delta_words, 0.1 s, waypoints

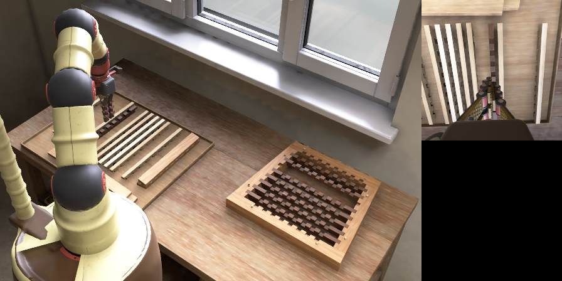R -389 1307 1540, 1 100 0, -79 1 61, 0. Base. Camera 1388, 0 68 73, 100 0 0

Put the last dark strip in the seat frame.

R left 2 down 32 tipaway 0 open 1 B500501500
